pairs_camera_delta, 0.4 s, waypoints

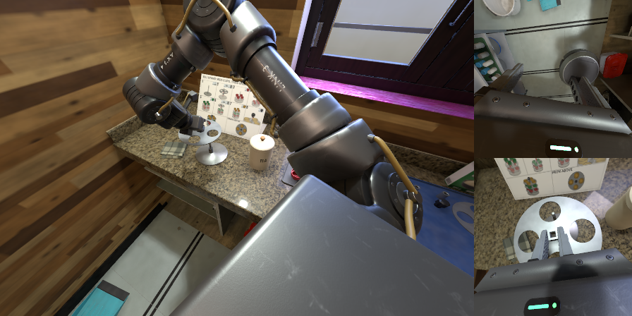R -156 -125 651, 18 2 98, 96 19 -18, 19. L -531 381 139, 0 68 73, 73 -50 47, 110. Base. Head -43 47. Camera 602, 0 -68 -73

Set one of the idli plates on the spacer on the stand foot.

R: position x=+20 y=-36 z=+42 rotation rx=+0.0 ry=+0.4 rz=+0.4 grip=-18 | L: position x=+0 y=+0 z=+0 | base forward=+0 left=+0 turn_left=+0.0 | head pan=+0.1 tilt=+0.1
